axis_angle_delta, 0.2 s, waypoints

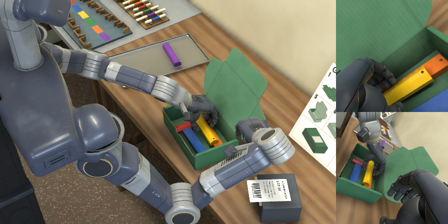R 492 -248 183, 10 24 -97, 36 90 26, 39, tips 15 20 124, 21 74 125, 4 74 126, -13 75 122, -27 77 110. L 525 -15 40, 6 -1 -100, -98 17 -6, 34, tips 15 -24 124, 21 -73 125, 4 -73 125, -13 -72 122, -27 -70 109. Base. Camera -173 -942 1259, 37 61 -70, 84 -54 -3

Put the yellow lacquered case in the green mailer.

right position: 0.0 0.0 0.0; gripper: 3.9; thumb: 0.0 0.0 0.0; index: 0.0 0.0 0.0; middle: 0.0 0.0 0.0
left position: -0.1 -0.1 2.3; rotation: 0.60 0.63 -0.50 0.1; gripper: 3.4; thumb: 0.0 0.0 0.0; index: 0.0 0.1 0.0; middle: 0.0 0.0 0.0; ring: 0.0 0.0 0.0; little: 0.0 -0.2 0.0
base: 0.0 0.0 0.0
